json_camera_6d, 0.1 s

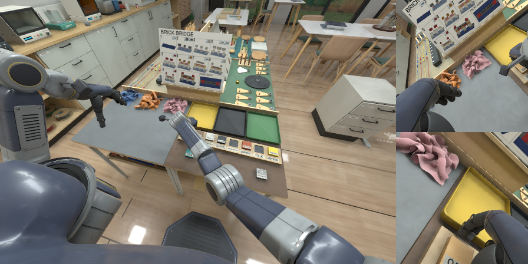R -61 -7 787, 1 62 79, 28 -76 59, 70, tips 15 2 124, 24 87 125, 6 88 125, -10 41 63, -22 39 56. L -306 -70 478, 0 63 78, -26 75 -61, 96, tips 15 12 123, 21 -106 124, 4 -106 125, -13 -107 122, -28 -104 102. Base. Head 15 51. Camera 649, 0 -62 -78
{"right": {"position": [-0.061, -0.007, 0.787], "rotation": [-0.961, -0.213, 0.178, 0.277, -0.757, 0.592], "gripper": 0.070, "thumb": [0.015, 0.002, 0.124], "index": [0.024, 0.087, 0.125], "middle": [0.006, 0.088, 0.125], "ring": [-0.010, 0.041, 0.063], "little": [-0.022, 0.039, 0.056]}, "left": {"position": [-0.306, -0.070, 0.478], "rotation": [0.965, 0.203, -0.164, -0.261, 0.752, -0.605], "gripper": 0.096, "thumb": [0.015, 0.012, 0.123], "index": [0.021, -0.106, 0.124], "middle": [0.004, -0.106, 0.125], "ring": [-0.013, -0.107, 0.122], "little": [-0.028, -0.104, 0.102]}, "base": [0.000, 0.000, 0.000], "head": [0.265, 0.894]}

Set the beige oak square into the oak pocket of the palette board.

{"right": {"position": [-0.060, -0.006, 0.786], "rotation": [-0.961, -0.210, 0.180, 0.276, -0.759, 0.590], "gripper": 0.073, "thumb": [0.014, -0.001, 0.124], "index": [0.024, 0.087, 0.125], "middle": [0.006, 0.088, 0.125], "ring": [-0.010, 0.041, 0.065], "little": [-0.022, 0.039, 0.058]}, "left": {"position": [-0.306, -0.070, 0.478], "rotation": [0.965, 0.204, -0.163, -0.261, 0.752, -0.605], "gripper": 0.096, "thumb": [0.015, 0.012, 0.123], "index": [0.021, -0.106, 0.124], "middle": [0.004, -0.106, 0.125], "ring": [-0.013, -0.107, 0.122], "little": [-0.028, -0.104, 0.102]}, "base": [0.000, 0.000, 0.000], "head": [0.265, 0.894]}
